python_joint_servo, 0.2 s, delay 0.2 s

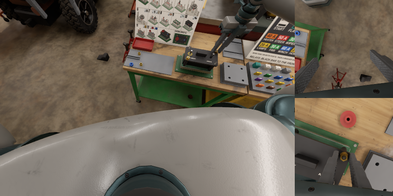R joints 79 77 -77 110 89 -94 -136, 502 -496 113, 0 0 -100, -19 -98 0, 27. L joints 108 39 -90 85 -77 102 -133, 657 267 294, 0 0 -100, 0 100 0, 128. Torso joints 681. Head -10 69. Camera 110 -11 553, 35 -6 -93, -17 -98 0
right.servo_j([1.386, 1.341, -1.338, 1.917, 1.550, -1.633, -2.375])
right.gripper.move(0.027)
left.servo_j([1.877, 0.685, -1.567, 1.481, -1.351, 1.786, -2.321])
left.gripper.move(0.128)
torso.move(0.681)
head.move(-0.176, 1.201)

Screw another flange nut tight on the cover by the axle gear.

right.servo_j([1.383, 1.343, -1.339, 1.919, 1.550, -1.630, -2.384])
right.gripper.move(0.000)
